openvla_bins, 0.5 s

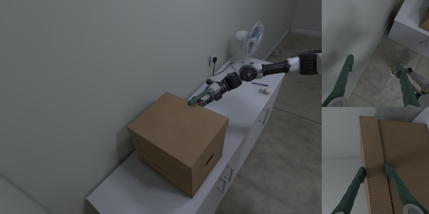R 176 -7 1062, -84 54 2, 34 50 80, 59. L 418 404 76, -30 68 67, 35 -57 74, 124. Camera 1018, -11 -73 -67

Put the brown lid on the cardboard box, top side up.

129 134 133 127 124 131 101 128 128 128 128 128 128 255
